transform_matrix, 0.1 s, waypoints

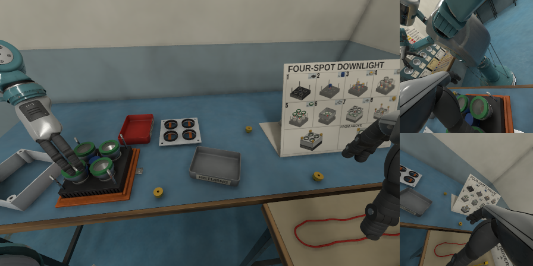R 399 -93 250, 0 0 -100, 100 0 0, 96, tips 15 -12 123, 21 106 124, 4 106 125. L 283 455 132, 0 0 -100, 22 98 0, 96, tips 15 35 107, 21 -129 108, 4 -129 109. Base. Camera 201 39 438, 67 35 -66, 46 -89 0
right matrix: 0.000 1.000 0.000 0.399 1.000 0.000 0.000 -0.093 0.000 0.000 -1.000 0.250; gripper: 0.096; thumb: 0.015 -0.012 0.123; index: 0.021 0.106 0.124; middle: 0.004 0.106 0.125
left matrix: -0.975 0.222 -0.002 0.283 0.222 0.975 -0.003 0.455 0.001 -0.003 -1.000 0.132; gripper: 0.096; thumb: 0.015 0.035 0.107; index: 0.021 -0.129 0.108; middle: 0.004 -0.129 0.109
base: 0.000 0.000 0.000

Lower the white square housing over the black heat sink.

left matrix: -0.997 -0.074 -0.003 0.233 -0.074 0.997 0.003 0.568 0.002 0.003 -1.000 0.137; thumb: 0.015 0.019 0.119; index: 0.021 -0.106 0.124; middle: 0.004 -0.106 0.125
